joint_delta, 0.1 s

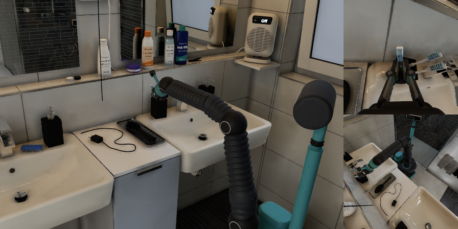R joints 84 10 78 -35 39 18, 50 -684 140, -28 -82 -50, -93 10 34, 10. Torso joints 153. Camera 962 659 749, -56 -73 -41, -81 59 4

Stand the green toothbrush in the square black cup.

R500500500500500500524
